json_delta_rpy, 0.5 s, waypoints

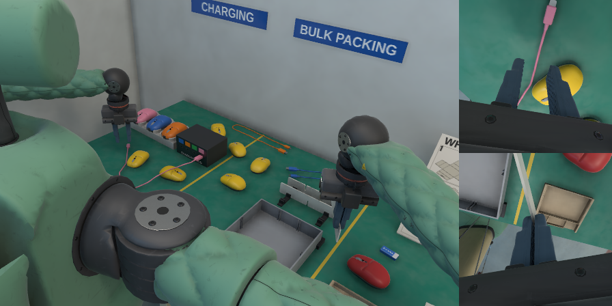R 381 -488 200, 0 0 -100, 21 -98 0, 1. L 655 258 69, 0 0 -100, 50 -87 0, 28. Base. Camera -251 -452 750, 79 27 -55, 35 -93 4

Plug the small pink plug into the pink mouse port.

{"right": {"position": {"x": 0.1, "y": 0.0, "z": 0.1}, "grip": 0.00}, "left": {"position": {"x": 40.5, "y": 20.1, "z": -2.8}, "rotation": {"roll": 0.3, "pitch": 0.0, "yaw": -1.7}, "grip": 0.22}}
